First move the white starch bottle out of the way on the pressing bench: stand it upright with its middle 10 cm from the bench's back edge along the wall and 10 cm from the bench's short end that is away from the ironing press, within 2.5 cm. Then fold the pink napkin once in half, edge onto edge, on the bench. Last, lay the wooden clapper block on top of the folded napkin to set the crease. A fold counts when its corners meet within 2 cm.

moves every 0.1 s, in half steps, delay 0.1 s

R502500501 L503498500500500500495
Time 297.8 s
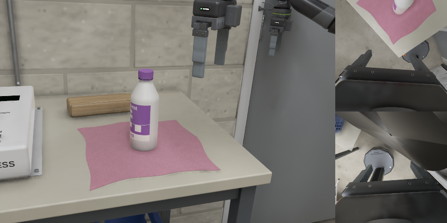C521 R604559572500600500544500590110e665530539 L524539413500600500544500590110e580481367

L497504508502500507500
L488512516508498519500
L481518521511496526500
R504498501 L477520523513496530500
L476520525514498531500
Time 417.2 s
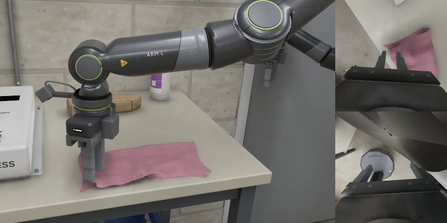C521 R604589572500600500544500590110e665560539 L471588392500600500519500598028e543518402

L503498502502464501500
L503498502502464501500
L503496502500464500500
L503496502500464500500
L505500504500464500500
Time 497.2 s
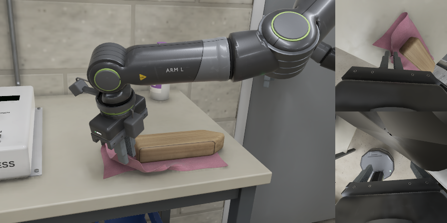C521 R604589572500600500544500590110e665560539 L485587406510595529553471579013e552521393

L496518489472502511500
L498514493476500509500
L500508497484500505500
L501500498
L500488497493500502500
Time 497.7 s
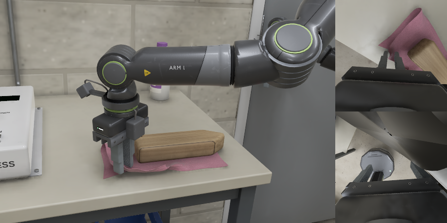C521 R604589572500600500544500590110e665560539 L484591403503600507556492583026e555526395

L499478494489500504500
L501478496489500504500
L501480498492500504500
hold
L502496501499500502500
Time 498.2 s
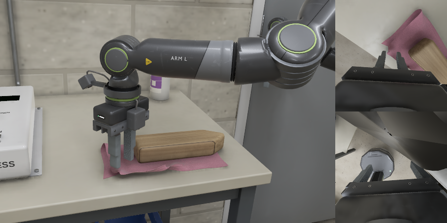C521 R604589572500600500544500590110e665560539 L483587402500600500556500583030e556526394

hold
L503498500
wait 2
L503502502500514500483
L503508502500528500500
L503512502500534500500
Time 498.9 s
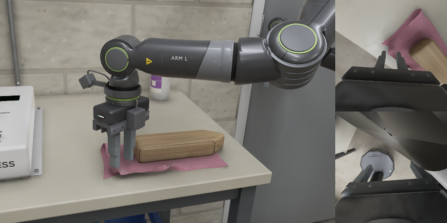C521 R604589572500600500544500590110e665560539 L483587402500600499559501580030e556526394

L504516501501532498500
L504522501500520500500
L503522502
L503514502
hold
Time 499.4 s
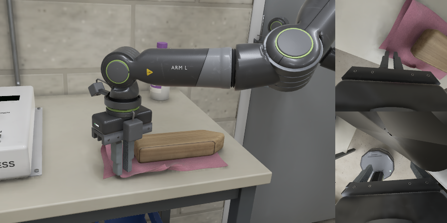C521 R604589572500600500544500590110e665560539 L483593402500600500575500566013e556528396

hold
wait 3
L501498498
hold
hold
hold
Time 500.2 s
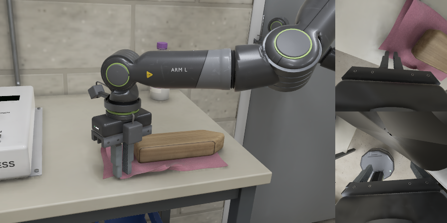C521 R604589572500600500544500590110e665560539 L483594402500600500575500566013e556528397

L502490501
L503482502
L508486503
L511496506
L508506506
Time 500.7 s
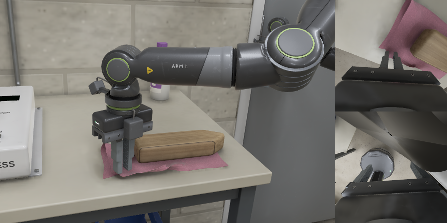C521 R604589572500600500544500590110e665560539 L484592403500600499575500566013e556527395

L505514504
L502518501501500498500
L503516500502500497504
hold
hold
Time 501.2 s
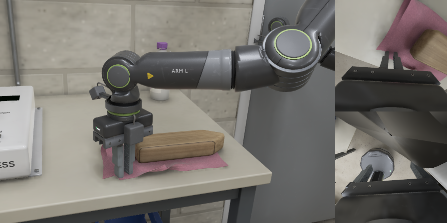C521 R604589572500600500544500590110e665560539 L484594403501600500575499566013e556528397

hold
hold
hold
L503508500500500500505
L504508501
L506508502500500500505
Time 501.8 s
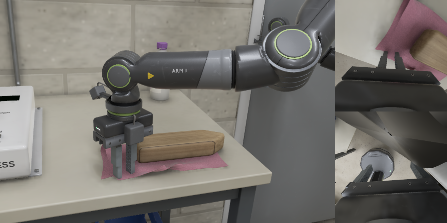C521 R604589572500600500544500590110e664560539 L484595403501600500576499566020e556528397

L508508503
L508508503
L508508503
L509508504
hold
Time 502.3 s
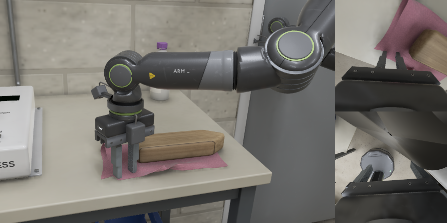C521 R604589572500600500544500590110e664560539 L484595404500600500576500566025e556529397

hold
hold
L509508502500500500505
L509508502499500502509
L509508502
